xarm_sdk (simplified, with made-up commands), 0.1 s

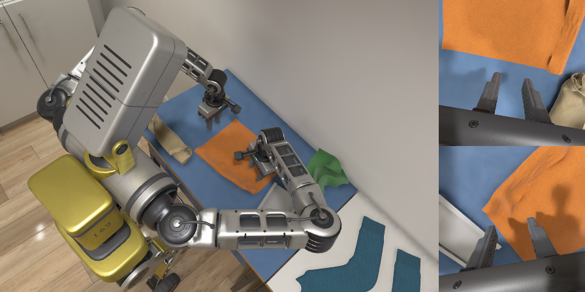R 410 -214 879, 0 0 -100, 37 93 0, 44. L 449 24 880, 0 -8 -100, -100 4 0, 31. Base. Camera -84 -361 1789, 45 28 -85, 67 -73 11
right.set_servo_cartesian([409.6, -214.4, 879.3, -179.8, 0.0, 158.4])
right.set_gripper_position(340)
left.set_servo_cartesian([449.4, 23.5, 880.1, -179.8, -4.5, -92.5])
left.set_gripper_position(238)
base.move(0.0, 0.0, 0.0)

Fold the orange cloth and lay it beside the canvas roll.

right.set_servo_cartesian([413.6, -219.4, 874.3, -179.8, 0.0, 150.4])
left.set_servo_cartesian([448.4, 21.4, 875.2, -179.8, -4.0, -92.0])
base.move(0.1, 0.0, 0.0)
